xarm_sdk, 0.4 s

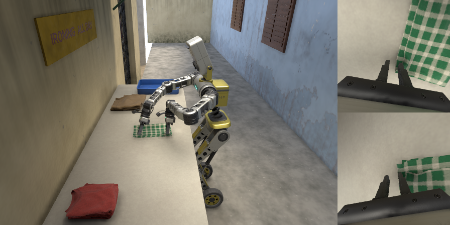R 557 203 45, 35 39 -85, 14 -92 -36, 24. L 354 208 49, 14 12 -98, 1 -99 -12, 24. Base. Camera 467 1630 923, -8 -89 -45, -100 9 -1
right.set_servo_cartesian([556.6, 202.7, 45.1, -157.0, -22.3, -0.4])
right.set_gripper_position(187)
left.set_servo_cartesian([353.9, 208.1, 48.5, -173.2, -8.2, -0.3])
left.set_gripper_position(183)
base.move(0.0, 0.0, 0.0)

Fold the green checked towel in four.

right.set_servo_cartesian([556.3, 205.6, 73.2, -156.4, -22.7, -0.5])
left.set_servo_cartesian([354.2, 210.7, 76.8, -173.0, -8.3, -0.2])
base.move(-0.1, 0.0, 0.0)
